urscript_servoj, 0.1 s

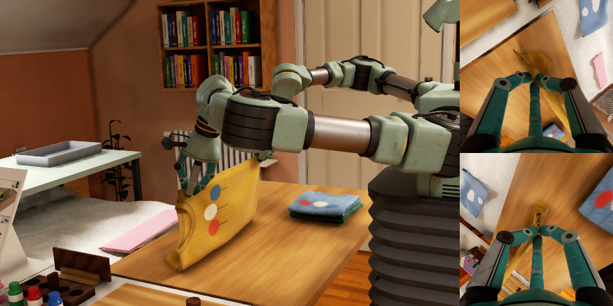R joints 106 31 -97 97 -127 96 38, 598 -138 211, 39 0 -92, -92 0 -39, 6, tips 0 -7 145, 10 8 147, -10 8 147. L joints 105 44 -96 98 -126 95 27, 600 238 212, 40 0 -92, 92 0 40, 7, tips 0 7 145, 11 -9 147, -10 -9 147. Torso joints 316. Base. Camera -105 1273 558, 48 -85 -21, -87 -49 -5
servoj([1.8455, 0.5364, -1.6915, 1.6924, -2.2180, 1.6817, 0.6657]) # right
rq_move(245) # right
set_thumb([0.000, -0.007, 0.145]) # right
set_index([0.010, 0.008, 0.147]) # right
set_middle([-0.010, 0.008, 0.147]) # right
servoj([1.8374, 0.7604, -1.6797, 1.7177, -2.2051, 1.6521, 0.4785]) # left
rq_move(242) # left
set_thumb([0.000, 0.007, 0.145]) # left
set_index([0.011, -0.009, 0.147]) # left
set_middle([-0.010, -0.009, 0.147]) # left
set_torso([0.316])
set_base([0.000, 0.000, 0.0000])

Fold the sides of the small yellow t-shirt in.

rq_move(255) # right
set_thumb([0.000, -0.001, 0.142]) # right
set_index([0.011, 0.006, 0.147]) # right
set_middle([-0.011, 0.006, 0.147]) # right
servoj([1.8375, 0.7602, -1.6795, 1.7167, -2.2044, 1.6524, 0.4775]) # left
rq_move(255) # left
set_thumb([0.000, 0.002, 0.143]) # left
set_index([0.010, -0.006, 0.147]) # left
set_middle([-0.010, -0.006, 0.147]) # left
set_base([0.000, 0.000, 0.0003])
